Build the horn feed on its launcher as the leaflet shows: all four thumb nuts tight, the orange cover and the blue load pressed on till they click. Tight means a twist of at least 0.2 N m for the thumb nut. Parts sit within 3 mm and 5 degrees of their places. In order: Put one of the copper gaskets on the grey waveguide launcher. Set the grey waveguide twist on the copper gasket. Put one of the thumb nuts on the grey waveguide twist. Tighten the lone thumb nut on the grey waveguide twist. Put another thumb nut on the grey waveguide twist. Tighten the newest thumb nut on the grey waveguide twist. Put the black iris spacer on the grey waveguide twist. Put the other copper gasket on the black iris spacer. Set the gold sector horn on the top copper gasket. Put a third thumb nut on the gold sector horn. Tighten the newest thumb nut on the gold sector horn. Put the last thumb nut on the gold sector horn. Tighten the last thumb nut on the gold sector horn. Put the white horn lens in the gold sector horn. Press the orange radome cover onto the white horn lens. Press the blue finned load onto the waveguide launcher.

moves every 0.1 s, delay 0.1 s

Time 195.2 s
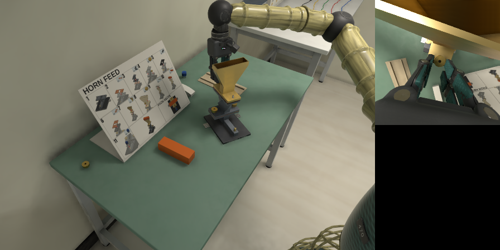C545 R533650471507598484409500458027e646612500

R499505512
R495504508
R493503500
R498501486
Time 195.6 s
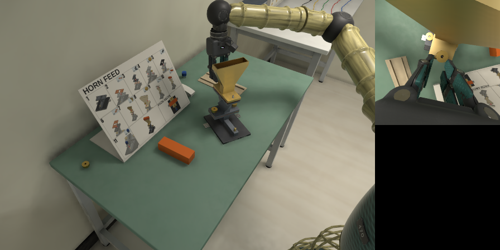C545 R531651474507598483409499458027e644611500

R507499476501500500500
R511499480
R510499493
R502499510
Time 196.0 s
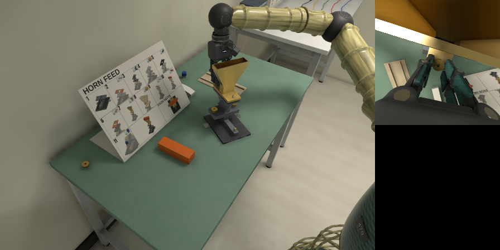C545 R534652468507599484409500458027e647612500

R494499521
R489500518
R490501506
R498500487
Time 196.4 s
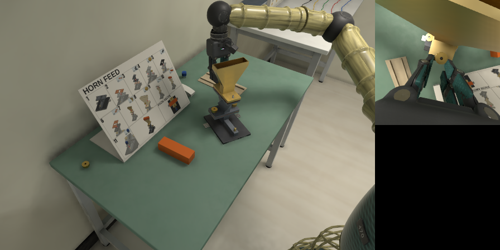C545 R531652474507598484409500458027e644611500

R507498475
R511497479
R510498493
R502499509
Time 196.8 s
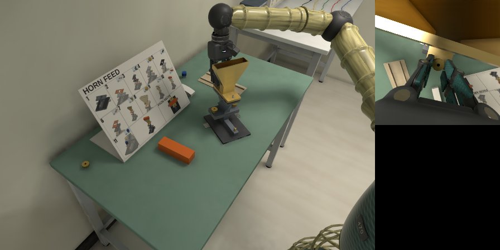C545 R534651468507599484409500458027e646612500

R494499521
R490500519
R490502507
R497503490
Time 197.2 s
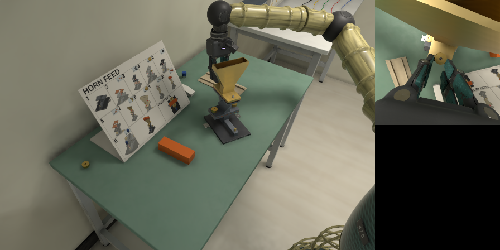C545 R531651473507598484409500458027e644610500

R507499476
R512498479
R510498492
R502498509
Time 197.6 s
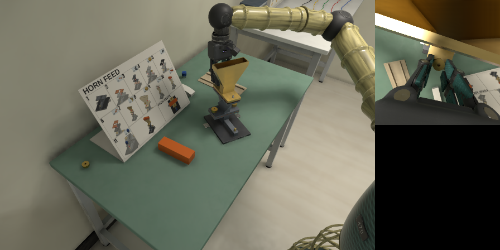C545 R534652468507599484409499458028e646611500

R494498520e499505501
R490499517
R490502506
R498503491
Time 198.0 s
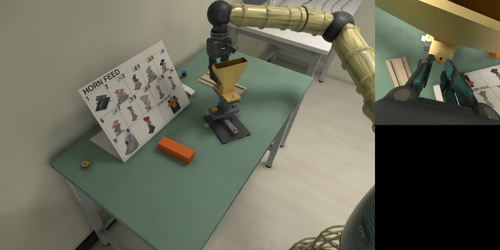C545 R531651473507599484409500458027e644611500

R507501477
R511500480
R510499492
R502498509
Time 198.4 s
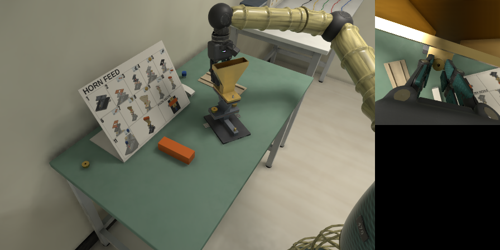C545 R534652468507599484409500458027e647612500

R493498521
R490500518
R490501506
R498501488
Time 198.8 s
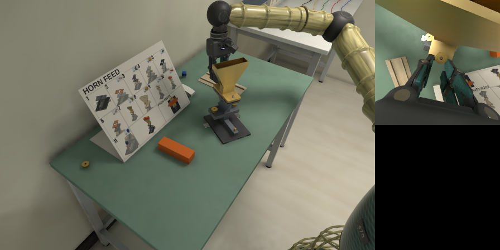C545 R531651474507598484409500458027e644611500

R506499475
R507498477
hold
hold
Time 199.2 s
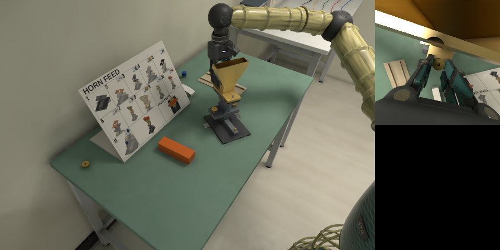C545 R533652468507599484409500458028e645610500

hold
hold
hold
hold
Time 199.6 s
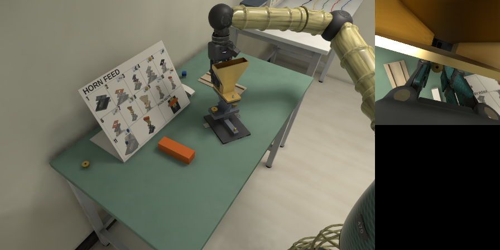C545 R533652467507599484409500458028e645610500

R503499499
R506499503
R501499514
R493500523
